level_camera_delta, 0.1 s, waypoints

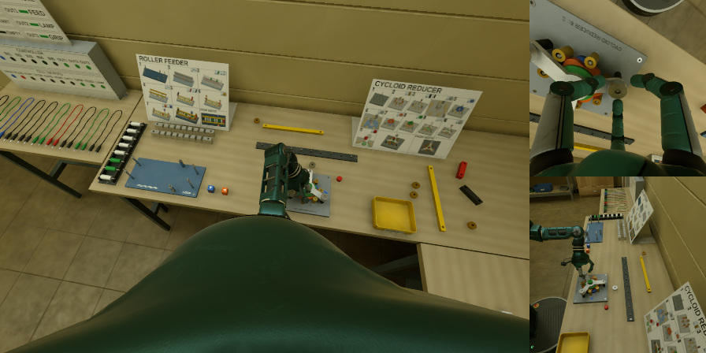R 107 829 384, -1 100 0, -97 0 22, 43, tips 0 -30 152, 27 15 153, -25 15 152. Base. Camera 902, 0 88 48, 100 0 0

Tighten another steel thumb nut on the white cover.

R500500500500444500493t500505500i496497500m503498500 B500500499
